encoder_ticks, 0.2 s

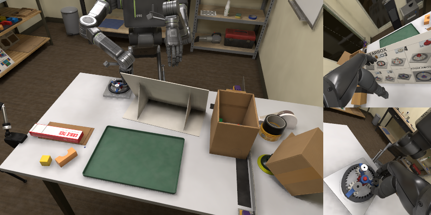R joints 87 22 -102 67 112 -103 -140, 453 -158 70, 0 -1 -100, -99 -11 0, 31, tips 15 24 124, 21 69 125, 4 70 125, -12 71 122, -28 73 109. L joints 70 -1 -22 79 10 -107 23, 621 83 305, 0 0 -100, -100 0 0, 96, tips 15 12 123, 21 -106 124, 4 -106 125, -13 -107 122, -28 -104 102. Torso joints 259. Base. Camera 1589 -77 871, -73 10 -67, 11 99 2
3033,2295,885,2816,3326,880,451,31,15,24,124,21,69,125,4,70,125,-12,71,122,-28,73,109,2848,2037,1797,2951,2165,832,2310,96,15,12,123,21,-106,124,4,-106,125,-13,-107,122,-28,-104,102,259,0,0,2048

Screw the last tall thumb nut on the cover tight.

3024,2293,883,2809,3319,887,445,31,15,24,124,21,70,125,4,70,126,-12,71,122,-27,72,110,2848,2037,1797,2951,2165,832,2310,96,15,12,123,21,-106,124,4,-106,125,-13,-107,122,-28,-104,102,259,0,0,2048
